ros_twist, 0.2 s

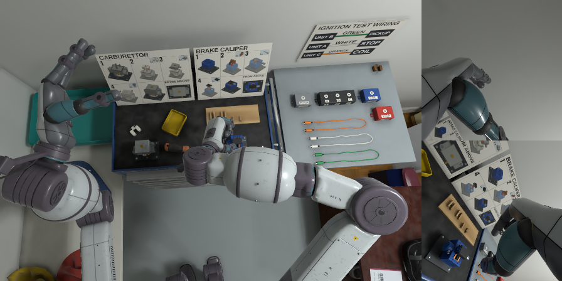R 667 -317 182, -6 -59 -80, 97 -22 9, 34, tips 21 20 153, 21 96 155, 8 54 92. L 757 -31 610, 34 -93 17, -94 -32 14, 119, tips 21 14 152, 30 -130 154, 6 -130 154. Base. Camera 443 -180 1077, 24 -7 -97, -26 -96 0

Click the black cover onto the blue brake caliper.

right_twist: {linear: {x: 0.001, y: 0.011, z: 0.020}, angular: {x: 0.01, y: 0.03, z: 0.01}}
right_gripper: {position: 0.035}
right_thumb: {thumb_x: 0.000, thumb_y: 0.000, thumb_z: 0.000}
right_index: {index_x: 0.000, index_y: 0.000, index_z: 0.000}
right_middle: {middle_x: 0.000, middle_y: 0.000, middle_z: 0.000}
left_twist: {linear: {x: 0.000, y: 0.000, z: 0.000}, angular: {x: 0.00, y: 0.00, z: 0.00}}
left_gripper: {position: 0.119}
left_thumb: {thumb_x: 0.000, thumb_y: 0.000, thumb_z: 0.000}
left_index: {index_x: 0.000, index_y: 0.000, index_z: 0.000}
left_middle: {middle_x: 0.000, middle_y: 0.000, middle_z: 0.000}
cmd_vel: {linear: {x: 0.000, y: 0.000}, angular: {z: 0.00}}
